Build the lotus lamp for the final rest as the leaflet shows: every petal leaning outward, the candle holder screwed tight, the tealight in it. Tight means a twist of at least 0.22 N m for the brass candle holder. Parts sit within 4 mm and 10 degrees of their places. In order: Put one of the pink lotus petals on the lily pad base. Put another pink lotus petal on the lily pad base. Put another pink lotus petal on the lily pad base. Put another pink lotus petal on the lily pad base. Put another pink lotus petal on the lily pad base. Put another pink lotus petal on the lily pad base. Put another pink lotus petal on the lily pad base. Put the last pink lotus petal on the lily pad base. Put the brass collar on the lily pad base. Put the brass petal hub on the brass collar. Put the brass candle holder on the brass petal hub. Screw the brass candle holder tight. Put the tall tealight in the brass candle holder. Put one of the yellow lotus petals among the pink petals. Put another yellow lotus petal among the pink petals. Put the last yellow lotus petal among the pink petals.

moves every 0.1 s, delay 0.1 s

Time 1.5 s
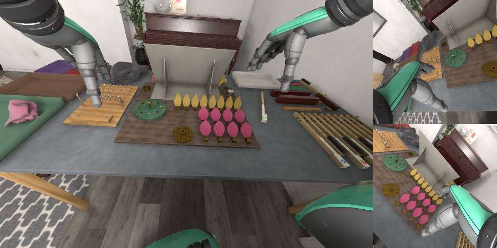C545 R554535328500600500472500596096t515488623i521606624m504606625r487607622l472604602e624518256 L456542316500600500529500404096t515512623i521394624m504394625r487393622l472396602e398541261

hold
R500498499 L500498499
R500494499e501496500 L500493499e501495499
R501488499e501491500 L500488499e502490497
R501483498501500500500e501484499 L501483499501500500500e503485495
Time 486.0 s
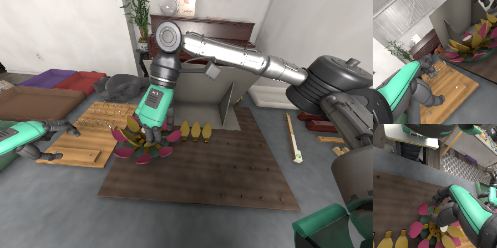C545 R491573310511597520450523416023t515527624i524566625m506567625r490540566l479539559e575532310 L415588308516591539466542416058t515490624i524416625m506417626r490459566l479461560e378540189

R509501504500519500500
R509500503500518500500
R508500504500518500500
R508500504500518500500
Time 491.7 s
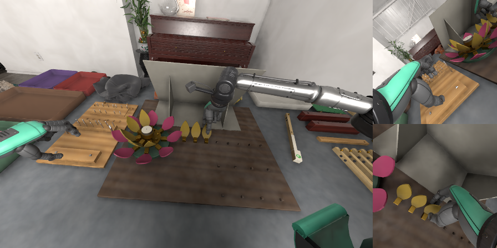C545 R529598338498592460504540592019t515530624i524564626m506564626r490540566l479539559e604536294 L415588308516591539466542416058t515490624i524416625m506417626r490459566l479461560e378540189

Rt500505500i500493500m500494500
Rt500504500i500494500m500495500
Rt500504500i500494500m500494500
Rt500505500i500493500m500494500
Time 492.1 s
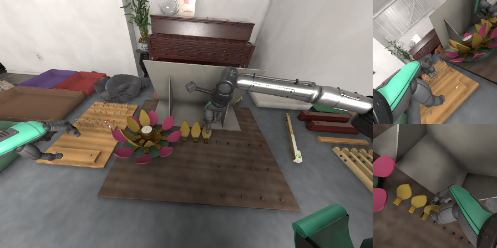C545 R529598338498592460504540592005t515536624i524556626m506557626r490540566l479539559e604536294 L415588308516591539466542416058t515490624i524416625m506417626r490459566l479461560e378540189

Rt500505500m500494500
Rt500503500m500498500
Rt501513495i498491496m499494496r500500499l500500499
Rt503527487i496486493m499488492r500500497l501500497
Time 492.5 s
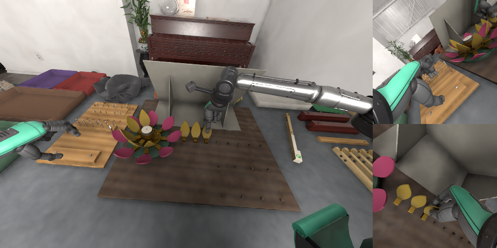C545 R529598339498592460504540592001t515537625i524552626m506553626r490540566l479539559e605536294 L415588308516591539466542416058t515490624i524416625m506417626r490459566l479461560e378540189

Rt505536480i495482491m499483489
Ri495484492m499485491r500500497l501501497
Ri496483491r500500497l501500498
Rt506534482l500500498
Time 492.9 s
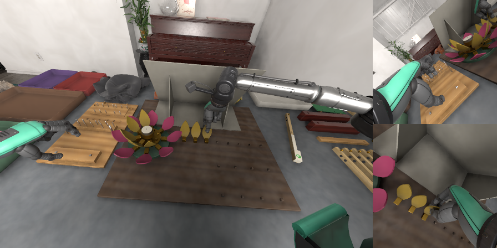C545 R529598338498592460504540592000t514539624i524552626m505552625r490540562l479540556e604536294 L415588308516591539466542416058t515490624i524416625m506417626r490459566l479461560e378540189

Ri495482491r500500497l500500498
hold
R500499500i496481491r500501497l500501498
R501497500
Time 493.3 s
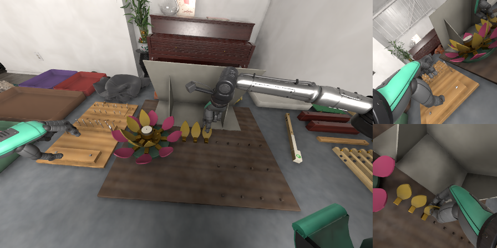C545 R529598338498592460504540592000t515539624i525552626m505552625r490540559l479540553e604536294 L415588308516591539466542416058t515490624i524416625m506417626r490459566l479461560e378540189

R501495500
R500495500t505533482r499501499l500501499
R499495500
R500494501
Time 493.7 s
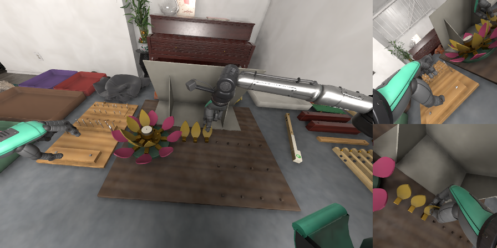C545 R529596338498592460504540592000t515539624i524552626m505552625r490541557l479541552e605536294 L415588308516591539466542416058t515490624i524416625m506417626r490459566l479461560e378540189

R500494501r500501499l500501499
R500494500
R500494499
R501494499
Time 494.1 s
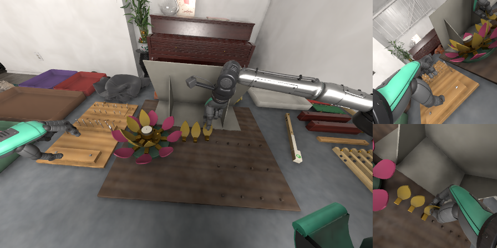C545 R529593339498592460504540592000t515540624i524552626m505552625r490542556l478542551e605535294 L415588308516591539466542416058t515490624i524416625m506417626r490459566l479461560e378540189

R500496499
R500498500
R500499500
hold
hold
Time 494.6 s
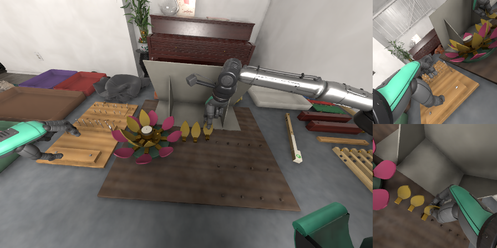C545 R529592338498592460504540592000t515540624i524552626m505552625r490542556l478542551e605535294 L415588308516591539466542416058t515490624i524416625m506417626r490459566l479461560e378540189

R499499495499500500500
R497499490
R495498484498500499500
R493498480498501499500
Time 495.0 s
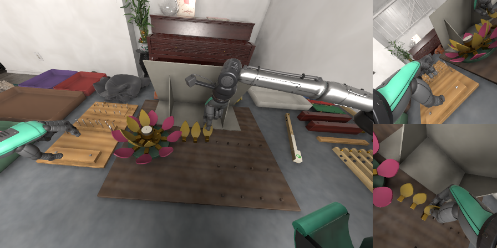C545 R528592334498591459505542591000t515540624i524552626m505552625r490542556l478542551e605535294 L415588308516591539466542416058t515490624i524416625m506417626r490459566l479461560e378540189

R491496481498502500500
R490493485498503500500e496494503
R487488489499504500500
R484485493500505500500
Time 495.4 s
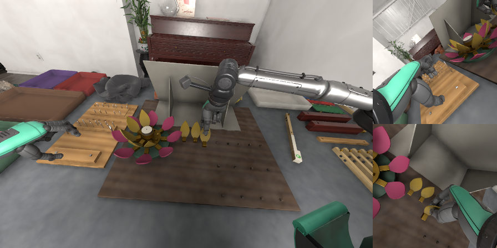C545 R523589328496590457509543590000t515540624i524552626m505552625r490542556l478542551e603533295 L414588309516591539466542416058t515490624i524416625m506417626r490459566l479461560e378540189

R482485495499505500500
R482484498499505500500
R482485501500506500500
R482487504500506500500
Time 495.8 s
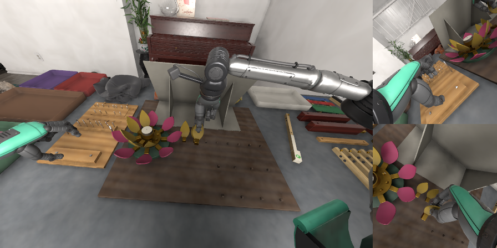C545 R516583327493590457515544589000t515540624i524552626m505552625r490542556l478542551e599531299 L415588308516591539466542416058t515490624i524416625m506417626r490459566l479461560e378540189

R482488505500506500500
R482489506500506500500
R481491508500505500500e480492510
R480494509500505500500t504533482i494480490r500501500e480492509
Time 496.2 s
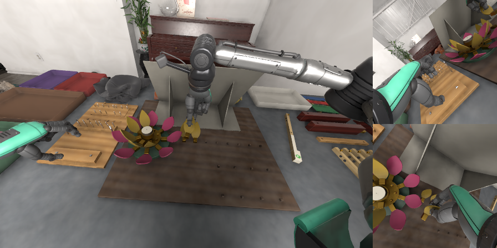C545 R507578330489590458524544587000t515540624i524552626m505552625r490542556l478542551e589527304 L415588308515591539466542416058t515490624i524416625m506417626r490459566l479461560e378540189

R479496509500506500500
R479497510501506500500
R479499510500505500500
R479498511500505500500
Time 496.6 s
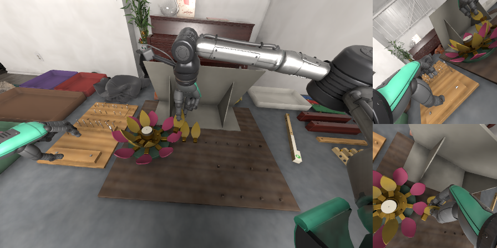C545 R499577334487590459531543585000t514539624i525551626m505552625r490543556l478542551e581527308 L414588309516591539466542416058t515490624i524416625m506417626r490459566l479461560e378540189

R480498511500505500500
R480498511501504500500
R479498510501503500500
R479498509502502500500
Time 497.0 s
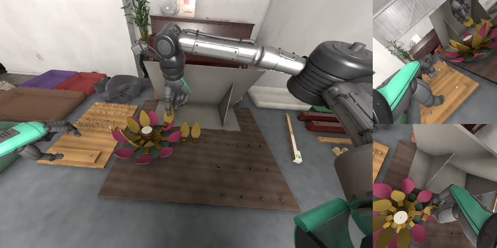C545 R490576339484590460536543583000t514539624i525551626m505552625r490543556l478542551e571526310 L414588308516591539466542416058t515490624i524416625m506417626r490459566l479461560e378540189

R479498509
R479499509
R483503507501501500500
R489507505
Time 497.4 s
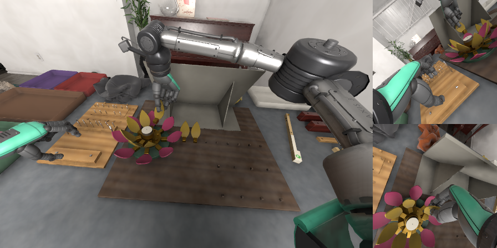C545 R481576343484591461537542583000t514539624i525551626m505552625r490543556l478542551e561526312 L414588308516591539466542416058t515490624i524416625m506417626r490459566l479461560e378540189

R495508502e496500500
R499507500
R501504500
hold
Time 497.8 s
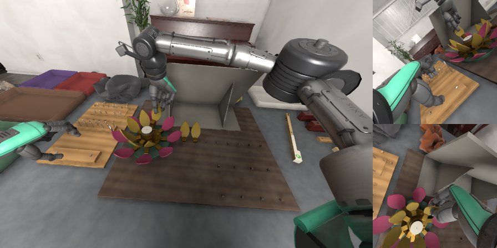C545 R479579344484591462538541583000t513540624i525551626m505553625r490543556l478542551e558526312 L415588308516591539466542416058t515490624i524416625m506417626r490459566l479461560e378540189

hold
Rt507533482
hold
R500502500500501500500
R500504501500502499500
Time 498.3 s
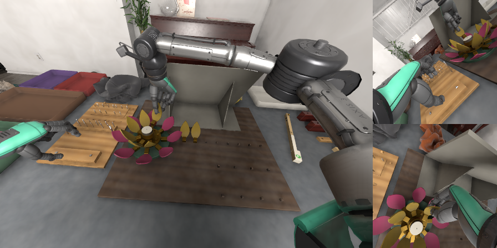C545 R479580344484591462538541583000t513540623i525551626m505553625r490543556l478542551e558526312 L415588308516591539466542416058t515490624i524416625m506417626r490459566l479461560e378540189

R500505500500502498500
R500505499499502498500
R500505499499502499500
R500506500500502499500t508533482i493480489
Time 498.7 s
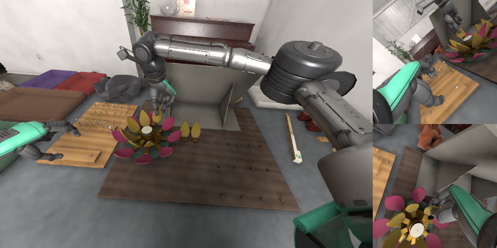C545 R479582344485591462542541581000t513540623i525551626m505553625r490543556l478542551e557527312 L415588308516591539466542416058t515490624i524416625m506417626r490459566l479461560e378540189

R500505500500502499500
R500505500499502499500
R500505500499502498500
R500505500
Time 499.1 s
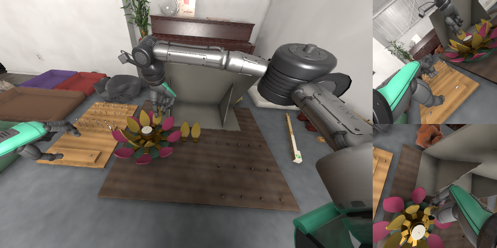C545 R479585344485591461545541579000t513540624i524551625m505553625r490543556l478542551e555528313 L415588308516591539466542416058t515490624i524416625m506417626r490459566l479461560e378540189

R500503500500501499500
hold
hold
R500501500
R499501500
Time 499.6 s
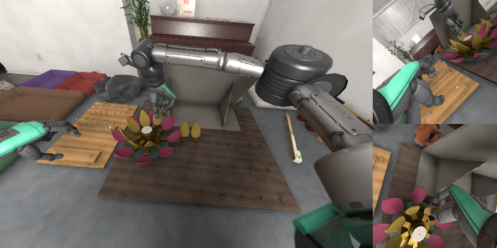C545 R479586344486591462546540579000t513540624i524551625m505553625r490543556l478542551e554529313 L415588308516591539466542416058t515490624i524416625m506417626r490459566l479461560e378540189

R499501499
Rt509533482m500483490
R500500499
hold
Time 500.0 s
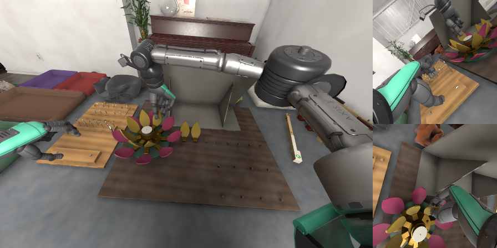C545 R478586344486591462546540579000t513540624i524551625m505553625r490543556l478542551e554529313 L415588308516591539466542416058t515490624i524416625m506417626r490459566l479461560e378540189

hold
R500500500
R500501500
R499502500
hold
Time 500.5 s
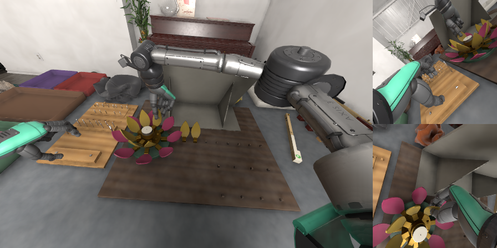C545 R478587344486591461546541579000t513540624i524551625m505553625r490543556l478542551e554529313 L415588308516591539466542416058t515490624i524416625m506417626r490459566l479461560e378540189

R500501500
R501502500
R500503501
Rt510534482i493479489
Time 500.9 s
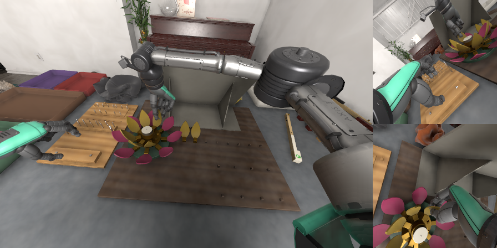C545 R478588344486591461546541579000t513540624i524551625m505553625r490543556l478542551e554530313 L415588308516591539466542416058t515490624i524416625m506417626r490459566l479461560e378540189

hold
hold
R500500500
R500501500
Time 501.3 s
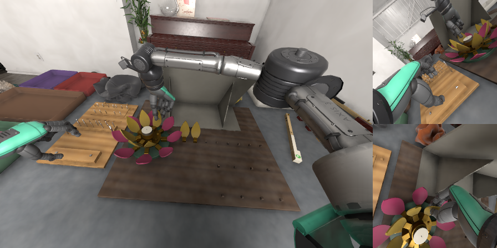C545 R478588344486591461546541579000t514540624i524551625m505553625r490543556l478542551e554530313 L415588308516591539466542416058t515490624i524416625m506417626r490459566l479461560e378540189

R500502500
R500503500
R500503500
R500502500
